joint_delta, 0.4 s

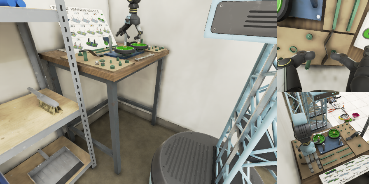R joints 51 55 32 85 -37 46 -7, 738 -395 869, 6 -3 -100, 100 2 6, 44, tips 0 -35 157, 30 125 156, 0 33 160, -30 125 157. Torso joints 524. Base. Camera 149 585 1012, 40 -78 -49, -88 -48 3

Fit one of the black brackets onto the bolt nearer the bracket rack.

R508513510485508517476501t500500500m500500500r500500500 B500500500
